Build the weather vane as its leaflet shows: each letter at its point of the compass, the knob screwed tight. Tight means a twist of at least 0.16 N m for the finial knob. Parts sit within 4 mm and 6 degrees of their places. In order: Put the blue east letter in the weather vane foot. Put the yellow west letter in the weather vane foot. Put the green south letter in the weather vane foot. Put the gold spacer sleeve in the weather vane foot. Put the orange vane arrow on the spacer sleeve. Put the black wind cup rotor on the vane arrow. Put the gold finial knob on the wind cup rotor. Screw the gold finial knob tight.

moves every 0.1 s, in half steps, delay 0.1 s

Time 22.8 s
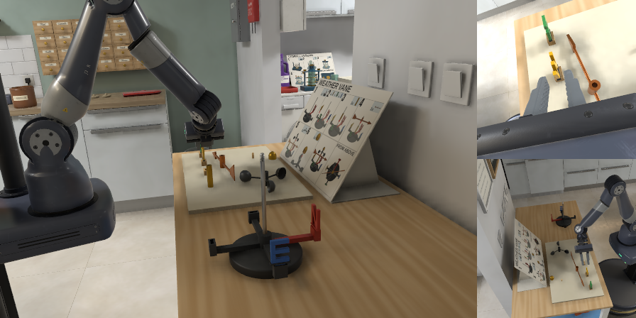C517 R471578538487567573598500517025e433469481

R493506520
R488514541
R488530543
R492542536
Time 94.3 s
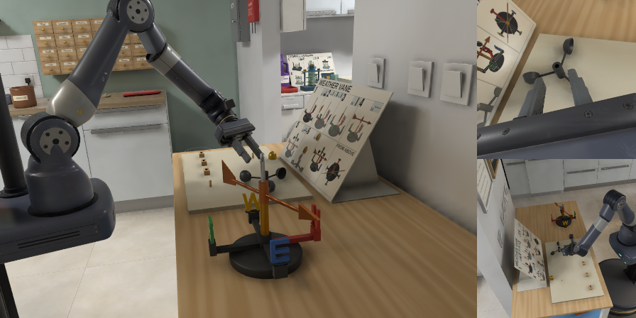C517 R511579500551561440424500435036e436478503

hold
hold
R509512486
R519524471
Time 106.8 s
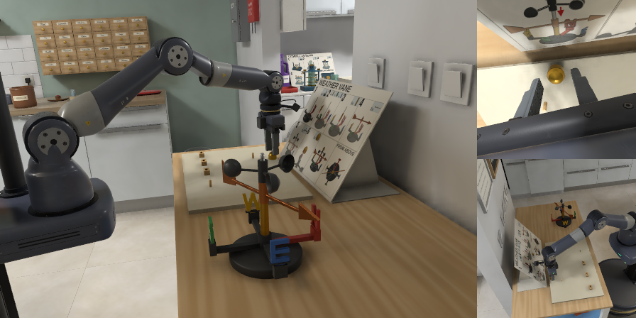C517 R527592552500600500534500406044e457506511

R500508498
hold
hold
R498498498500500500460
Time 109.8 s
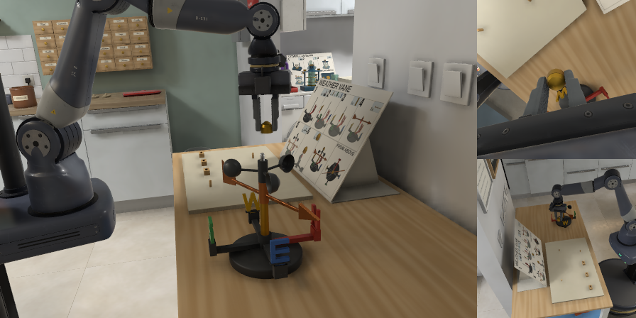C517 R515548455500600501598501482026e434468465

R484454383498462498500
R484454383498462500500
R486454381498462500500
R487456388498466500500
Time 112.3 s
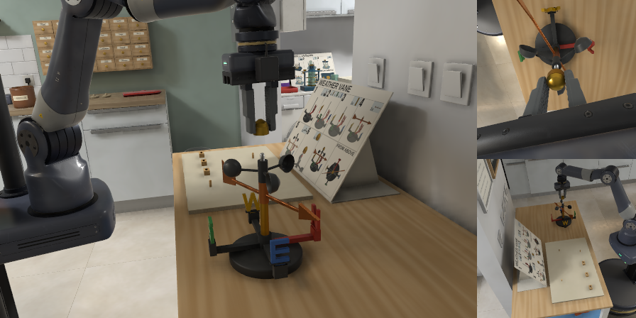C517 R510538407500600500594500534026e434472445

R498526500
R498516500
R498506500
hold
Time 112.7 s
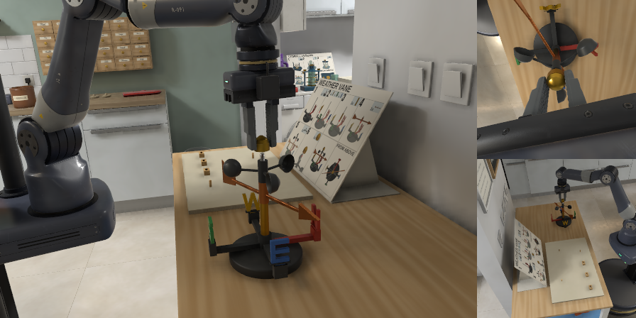C517 R510545407500600500594500534026e435472445

hold
hold
R500504502
R500508502
R498510500
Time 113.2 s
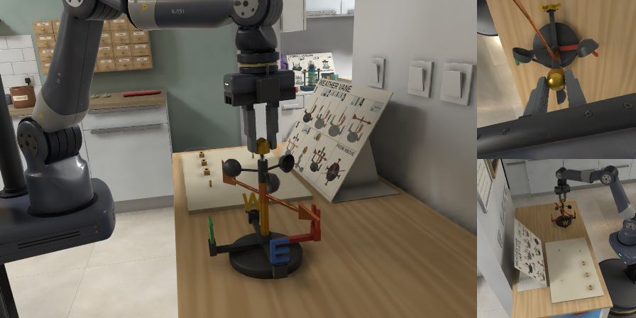C517 R510546407500600500594500534026e435472445

R498510500
R498512500
R498508502
R498506502
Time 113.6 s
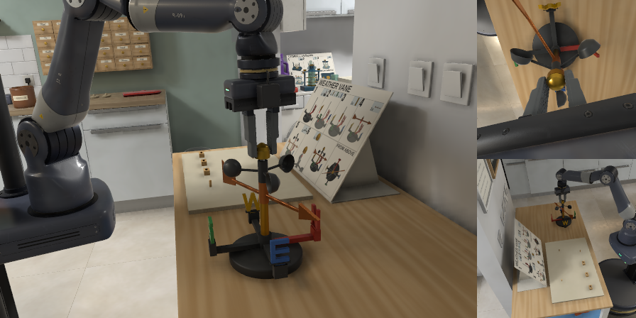C517 R510547407500600500594500534026e435473444

hold
hold
R498502502502548500500
R500500502502596500500
R500500502502610500500
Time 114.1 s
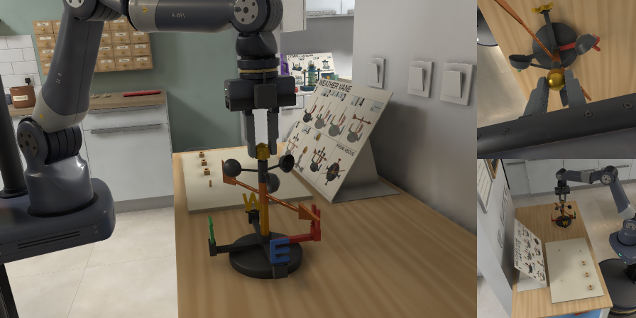C517 R510547407500600500600500510026e435473444

R500500502502614500500
R500500500502614500500
R502498500502614500500
R502498500502612500500
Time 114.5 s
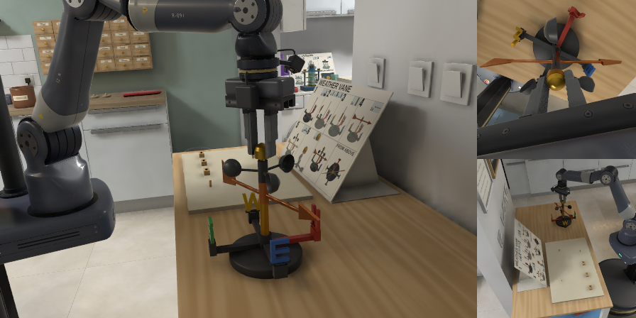C517 R510547407500600500573500432026e435473444

R502498500500616498500
R502498500500614498500
R502498498502616498500
R502498498502616500500
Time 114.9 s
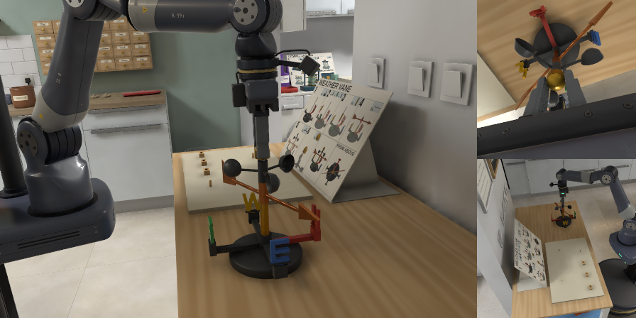C517 R510548407500600500495500400026e435473445

R502498498502614500500
R502498498500614498500
R500498498500616498500
R500498496500614498500
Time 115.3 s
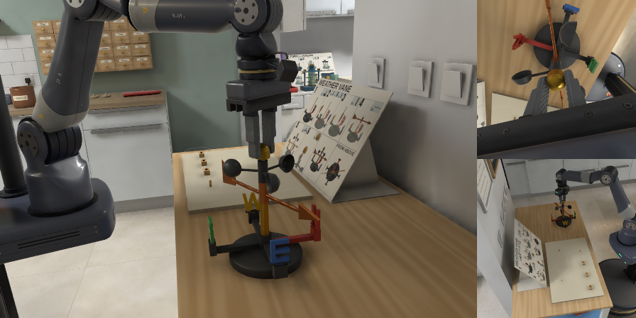C517 R510548407500600500422500438026e435473444

R500498496500616500500
R500498496500614500500
R500498496500614498500
R498498496500614498500
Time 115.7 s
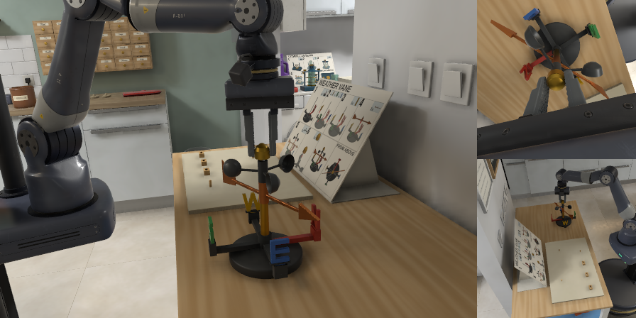C517 R510548407499600500402499520026e436473444

R498498498500614500500
R498498498500614500500
R498498498500614500500
R498498498502616500500
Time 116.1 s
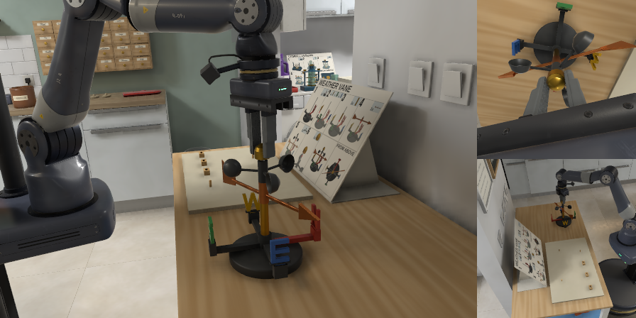C517 R510548407500600500451500587026e435473445

R498498498502610500500
R498498498500580500500
R498500498500550500515
R498500500500524500509
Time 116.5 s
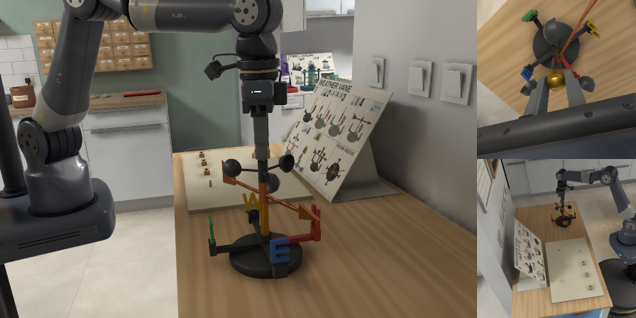C517 R510548407500600500519500598026e435473445

hold
hold
R498498500
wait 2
R498498500500452500500
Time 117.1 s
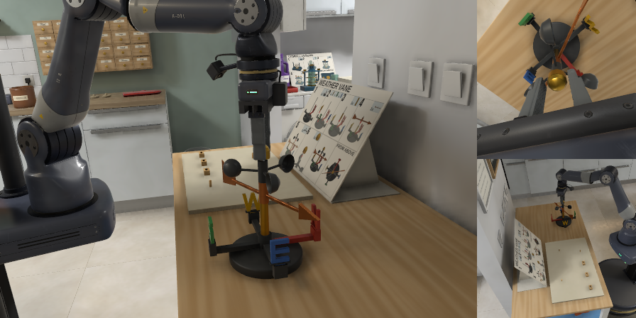C517 R510548407500600500525500597035e435473444

R498498502500404500500
R500500502500388500500
R500500500498384500500
R498498500498386498500
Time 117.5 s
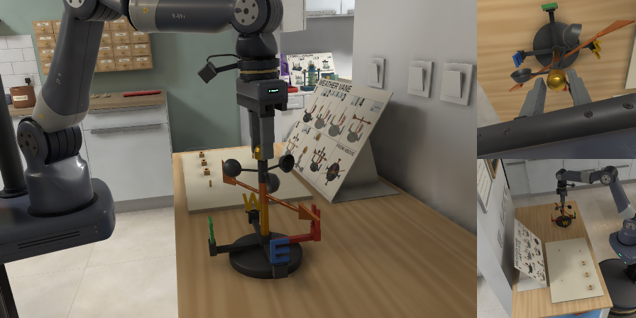C517 R510548407500600500458500591035e435473444

R498498502500386498500
R498498500500384500500
R498498500498388500500
R498500500498386500500
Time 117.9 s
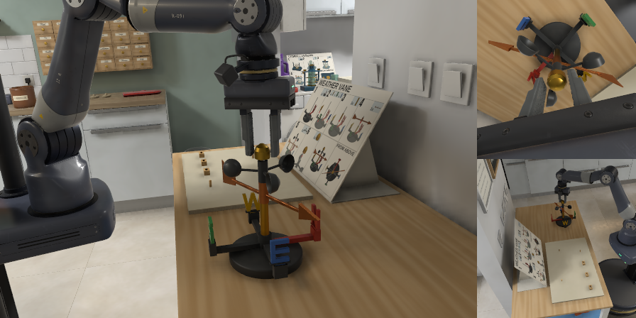C517 R510548407500600500404500526035e435473444

R498500500498386500500
R500498500498384500500
R498498502498386500500
R498500502500388500500
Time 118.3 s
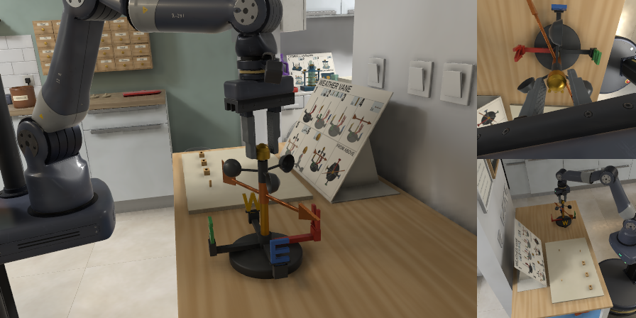C517 R510548407500600500417500444035e435473445

R498498500500384500500
R498498500498384500500
R498500500498386500500
R500500500498386500500
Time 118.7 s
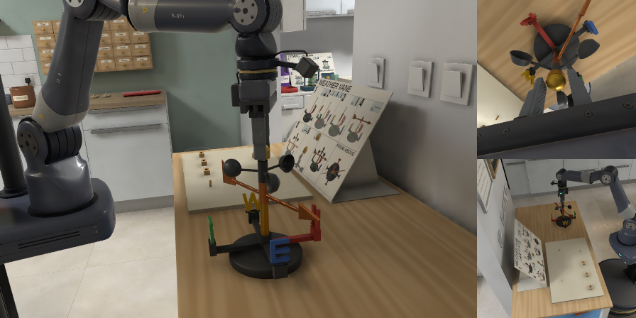C517 R510548407500600500491500400035e435473445

R500498500498386500500
R498498502498384500500
R498498502500386500500
R498500500500384500500
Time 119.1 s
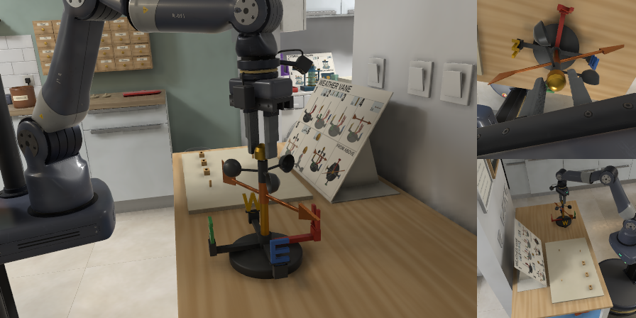C517 R510548407500600500570500429035e435473445

R498500500498388500500
R498498500498386498500
R498498500498394498465
R498500500500432500500
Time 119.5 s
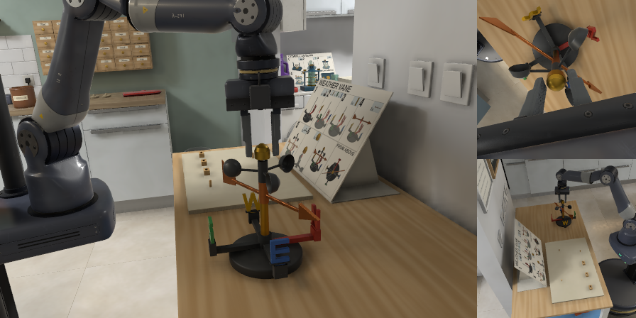C517 R510548407500600500600500506035e435473445

R500498500500476500500
R498498500
hold
hold
R498498500500548500500
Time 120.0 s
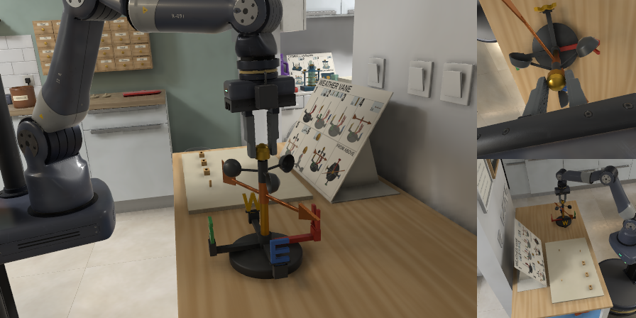C517 R510548407500600500597500526027e435473444

R498498500500594500500
R498498500502608500500
R500498500502610500500
R500498500502610500500
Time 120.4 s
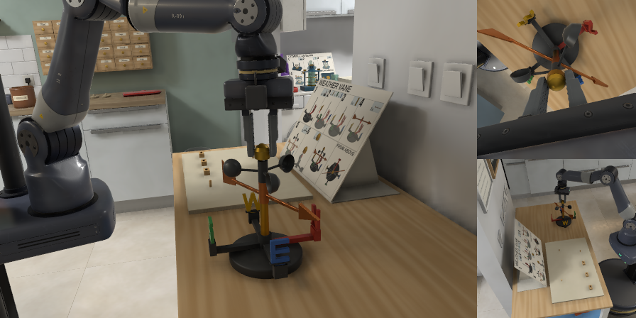C517 R510548407500600500595500470027e435473445

R500498500502610500500
R500498500502612500500
R500498500502610500500
R500498500502610500500
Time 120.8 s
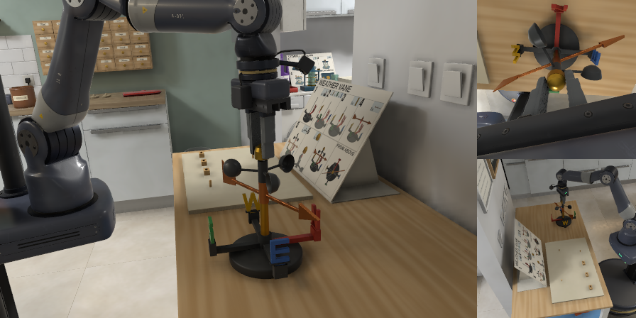C517 R510548407500600500541500409027e435473445

R500498500502612500500
R500498500502614500500
R500498500502612500500
R500498500502610498500
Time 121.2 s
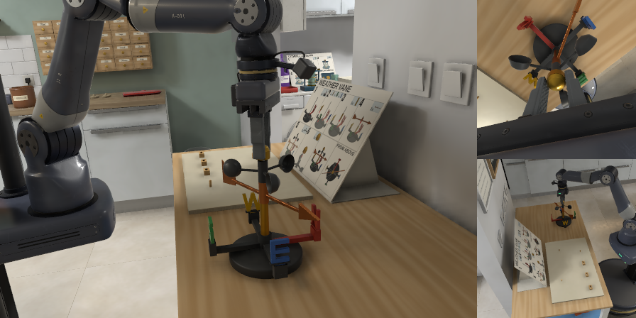C517 R510548407500600500458499409027e435473445

R500498500502614498500
R500498500502612498500
R500498498502610498500
R500498498502612498500
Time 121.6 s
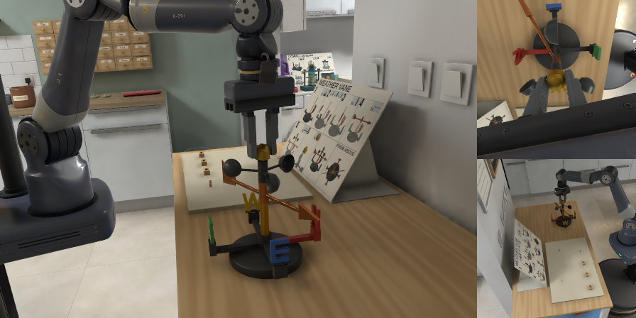C517 R510548407499600500404499471027e435473445

R500498498502612498500
R500498498500614498500
R498498498500610498500
R498498498500612500500
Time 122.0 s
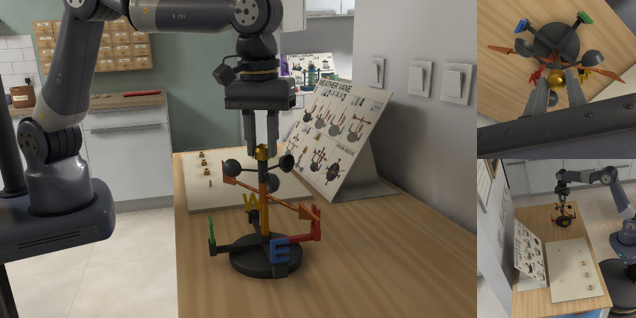C517 R510548407500600500415499552027e435473444

R498498500500614500500
R498498500500612500500
R498498500502604500500
R498498500502580500500
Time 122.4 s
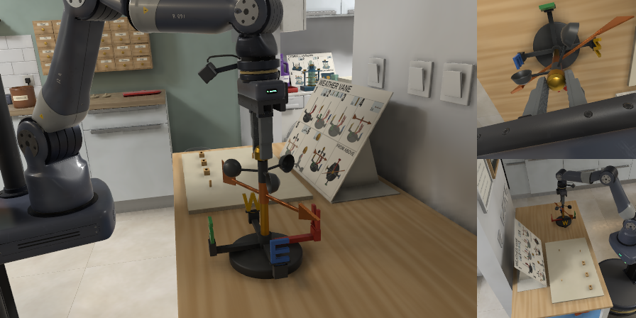C517 R510548407500600500483500599027e435473445

R498498500502550500515
R498498500500522500508
R498498500500508500500
hold
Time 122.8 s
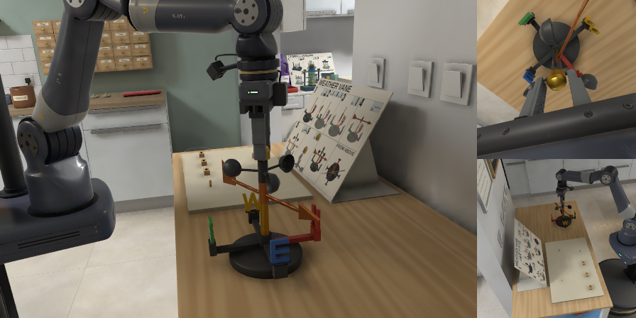C517 R510548407500600500525500597035e435473445

hold
hold
R498500500500450500500
R498500500500400500500
R498500502500384498500
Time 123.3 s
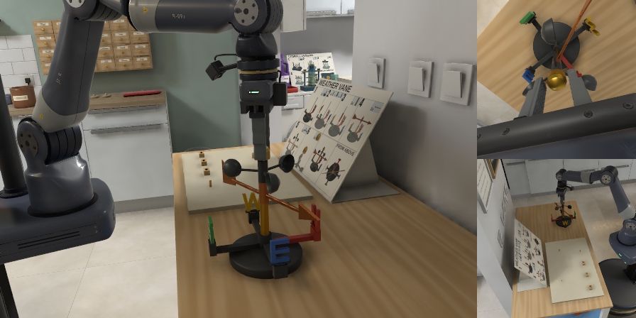C517 R510548407500600500511500599035e435473444

R500498502498384498500
R498498500498384500500
R498498500498382500500
R498500500498384500500
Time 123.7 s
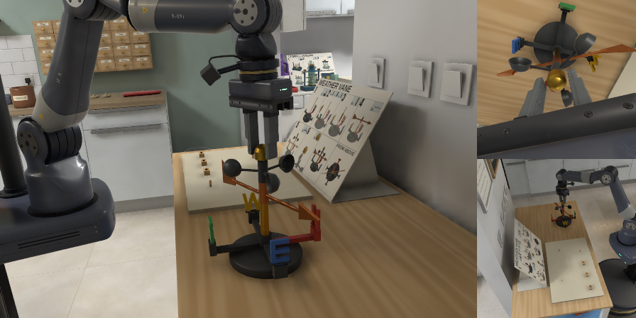C517 R510548407500600500430500571035e435473445

R500498502498384500500
R500498502500384500500
R498498500500384500500
R498500500498384500500
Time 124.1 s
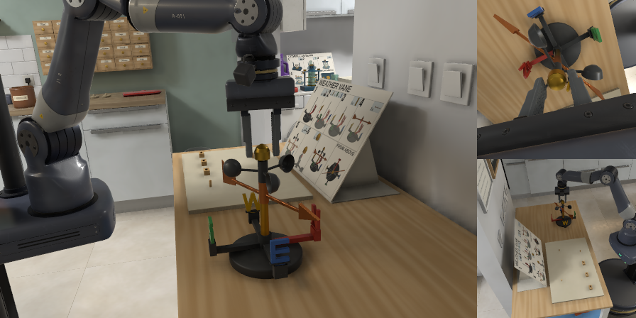C517 R510548407500600500400500490035e435473445

R498500500498384500500
R498498500498384500500
R498498500498382500500
R498498500498382500500
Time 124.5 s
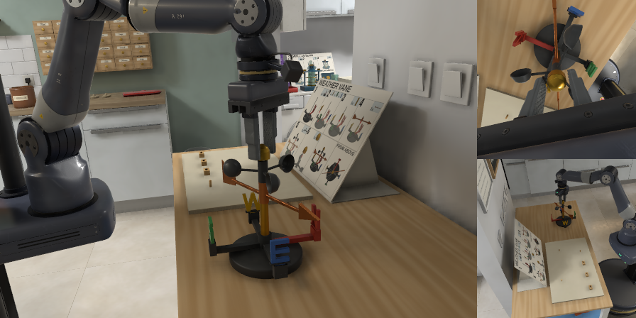C517 R510548407500600500444500417035e435473445

R500500502500382500500
R500498500500386500500
R498498500498384500500
R498500500498382500500
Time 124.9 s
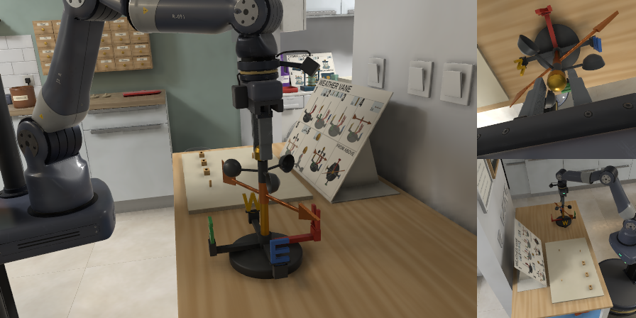C517 R510548407500600501529501404035e435473444

R498500502498382500500
R498500500498384500500
R498498500498384500500
R498498500500384500500
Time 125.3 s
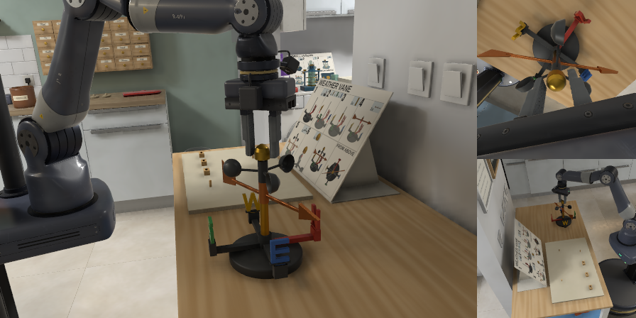C517 R510548407500600500593500462035e435473445

R498498502500392500465
R498500500498432498500
hold
R500498500500498500500
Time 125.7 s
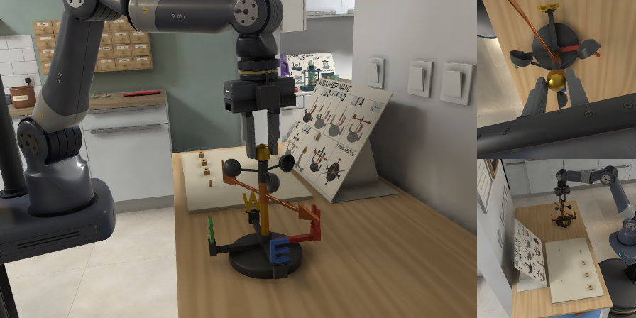C517 R510548407500600500594500534027e435473445

hold
hold
R500498500500548500500
R500498500502596500500
